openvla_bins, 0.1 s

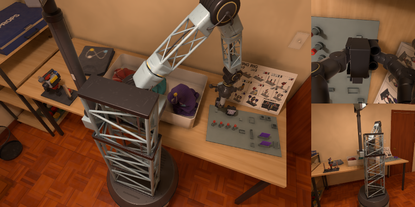R 434 -15 1355, 1 59 81, 23 -79 57, 36, tips 0 -31 176, 30 95 176, 0 28 177, -30 95 176. Base. Camera 1181, 0 -61 -79

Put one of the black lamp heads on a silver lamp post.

128 125 124 128 128 128 35 128 128 128 128 128 128 128 128 128 128 128 128 128 128 128
